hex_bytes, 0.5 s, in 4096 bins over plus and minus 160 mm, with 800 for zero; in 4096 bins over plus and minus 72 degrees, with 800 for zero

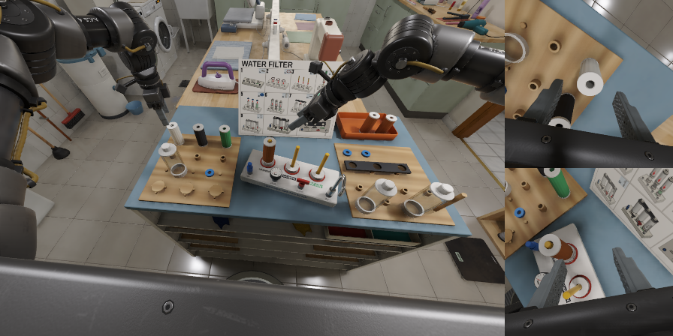R 142 369 463, -48 82 30, 52 0 85, 60. L -325 428 560, 0 100 0, -27 0 96, 66. Camera 1461, 0 80 60, 100 0 0

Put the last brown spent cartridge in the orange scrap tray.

93C539A3B8DC8056C5738800800800800800800672
